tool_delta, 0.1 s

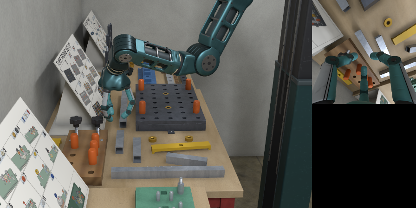R -124 524 1207, 0 100 0, 53 0 -85, 37, tips 0 -27 152, 23 13 152, -24 14 152. Base. Camera 599, 0 37 93, 100 -1 0

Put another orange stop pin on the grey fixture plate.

R502501499500500500500t500500500i500500500m500500500 B500500500
